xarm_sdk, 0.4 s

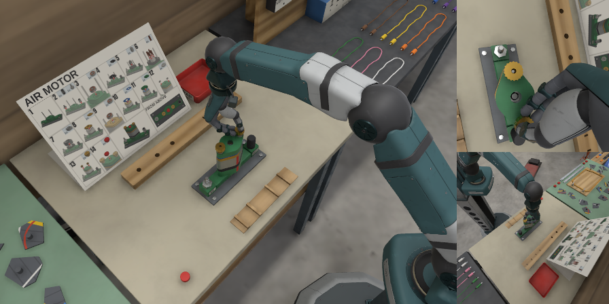R 473 -397 168, -60 8 -80, 79 -11 -60, 10, tips 15 35 124, 21 59 126, 4 61 125. Base. Camera 514 238 964, -2 -58 -82, -100 3 0
arm.set_servo_cartesian([473.2, -396.6, 168.2, -143.0, 0.0, 82.4])
arm.set_gripper_position(87)
arm.move_thumb(14.9, 34.8, 124.0)
arm.move_index(21.4, 58.8, 125.6)
arm.move_middle(3.8, 60.5, 125.0)
base.move(0.0, 0.0, 0.0)

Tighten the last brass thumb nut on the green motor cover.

arm.set_servo_cartesian([469.0, -404.6, 167.5, -143.0, 0.0, 30.1])
arm.set_gripper_position(17)
arm.move_thumb(15.6, 39.2, 122.8)
arm.move_index(21.2, 55.9, 123.7)
arm.move_middle(3.8, 57.8, 124.1)
